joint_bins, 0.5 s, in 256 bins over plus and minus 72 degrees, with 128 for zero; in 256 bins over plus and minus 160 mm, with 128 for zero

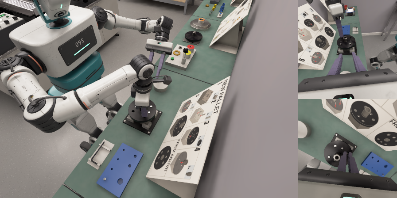R joints 97 20 -85 79 -85 98 36, 512 -84 111, 0 0 -100, 40 -92 0, 8. L joints 49 52 -32 111 -76 76 -34, 452 110 147, 12 -78 -62, -99 -15 0, 40. Torso joints 313. Base. Camera 710 -409 695, -29 54 -79, 89 46 -1

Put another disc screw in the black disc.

126 129 127 129 127 126 128 0 128 128 128 128 128 128 128 79 128 128 128 128
